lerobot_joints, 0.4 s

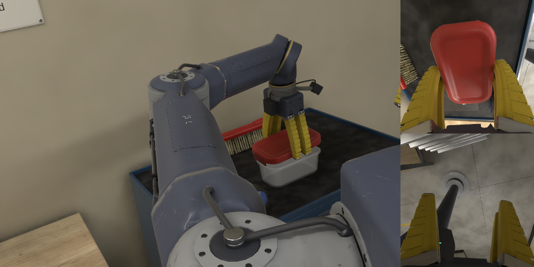R joints 107 33 -74 120 -113 132 -145, 429 -123 1255, 0 0 -100, 16 -99 0, 110. L joints 93 13 -96 58 -119 99 -47, 770 87 1048, 11 -1 -99, -88 -47 -9, 94. Camera -229 235 1541, 92 6 -39, 0 -99 -14
{"right_j1.pos": 106.7, "right_j2.pos": 33.1, "right_j3.pos": -73.7, "right_j4.pos": 119.5, "right_j5.pos": -112.5, "right_j6.pos": 131.5, "right_j7.pos": -145.3, "right_grip.pos": 100, "left_j1.pos": 93.5, "left_j2.pos": 13.2, "left_j3.pos": -96.0, "left_j4.pos": 58.2, "left_j5.pos": -118.9, "left_j6.pos": 99.5, "left_j7.pos": -47.2, "left_grip.pos": 85}

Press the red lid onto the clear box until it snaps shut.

{"right_j1.pos": 106.7, "right_j2.pos": 33.1, "right_j3.pos": -73.7, "right_j4.pos": 119.5, "right_j5.pos": -112.5, "right_j6.pos": 131.5, "right_j7.pos": -145.3, "right_grip.pos": 100, "left_j1.pos": 93.3, "left_j2.pos": 13.2, "left_j3.pos": -96.0, "left_j4.pos": 58.3, "left_j5.pos": -118.9, "left_j6.pos": 99.2, "left_j7.pos": -47.0, "left_grip.pos": 67}
